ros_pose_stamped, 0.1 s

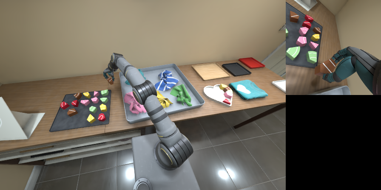R 610 302 167, 0 0 -100, 54 84 0, 42, tips 13 10 104, 18 66 105, 3 64 105. Base. Head -10 52. Camera 14 147 677, 61 -11 -79, -17 -98 0
pose: {position: {x: 0.6099, y: 0.3022, z: 0.1672}, orientation: {x: 0.282, y: 0.959, z: 0.000, w: 0.002}}
gripper: {position: 0.0424}
thumb: {thumb_x: 0.0126, thumb_y: 0.0099, thumb_z: 0.1044}
index: {index_x: 0.0180, index_y: 0.0655, index_z: 0.1054}
middle: {middle_x: 0.0034, middle_y: 0.0643, middle_z: 0.1053}
base: {forward: 0.0000, left: 0.0000, turn_left: 0.000}
head: {pan: -0.175, tilt: 0.907}

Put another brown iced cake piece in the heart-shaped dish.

pose: {position: {x: 0.6100, y: 0.3016, z: 0.1675}, orientation: {x: 0.282, y: 0.959, z: 0.000, w: 0.002}}
gripper: {position: 0.0279}
thumb: {thumb_x: 0.0126, thumb_y: 0.0153, thumb_z: 0.1035}
index: {index_x: 0.0179, index_y: 0.0620, index_z: 0.1051}
middle: {middle_x: 0.0034, middle_y: 0.0623, middle_z: 0.1048}
base: {forward: 0.0000, left: -0.0623, turn_left: 0.000}
